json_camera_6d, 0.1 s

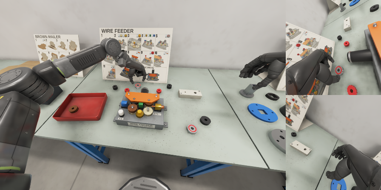R 412 -57 377, -11 67 73, 10 -73 68, 58, tips 15 11 124, 21 83 126, 4 83 125, -12 84 122, -27 85 109. L -27 -83 566, 2 70 72, -93 28 -24, 31, tips 15 -15 124, 15 -79 125, 7 -43 74, -10 -40 66, -21 -39 59. Base. Head 8 35. Camera 394, -3 -70 -72
{"right": {"position": [0.412, -0.057, 0.377], "rotation": [-0.989, -0.146, -0.014, 0.098, -0.725, 0.682], "gripper": 0.058, "thumb": [0.015, 0.011, 0.124], "index": [0.021, 0.083, 0.126], "middle": [0.004, 0.083, 0.125], "ring": [-0.012, 0.084, 0.122], "little": [-0.027, 0.085, 0.109]}, "left": {"position": [-0.027, -0.083, 0.566], "rotation": [0.374, 0.657, -0.654, -0.927, 0.284, -0.245], "gripper": 0.031, "thumb": [0.015, -0.015, 0.124], "index": [0.015, -0.079, 0.125], "middle": [0.007, -0.043, 0.074], "ring": [-0.010, -0.040, 0.066], "little": [-0.021, -0.039, 0.059]}, "base": [0.000, 0.000, 0.000], "head": [0.140, 0.618]}

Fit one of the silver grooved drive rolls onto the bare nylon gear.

{"right": {"position": [0.412, -0.057, 0.377], "rotation": [-0.989, -0.145, -0.013, 0.097, -0.725, 0.682], "gripper": 0.058, "thumb": [0.015, 0.010, 0.124], "index": [0.021, 0.083, 0.126], "middle": [0.004, 0.084, 0.125], "ring": [-0.012, 0.084, 0.122], "little": [-0.028, 0.086, 0.109]}, "left": {"position": [-0.028, -0.083, 0.566], "rotation": [0.374, 0.657, -0.654, -0.927, 0.284, -0.245], "gripper": 0.031, "thumb": [0.016, -0.014, 0.124], "index": [0.015, -0.079, 0.125], "middle": [0.007, -0.044, 0.073], "ring": [-0.010, -0.040, 0.066], "little": [-0.021, -0.039, 0.059]}, "base": [0.000, 0.000, 0.000], "head": [0.140, 0.618]}
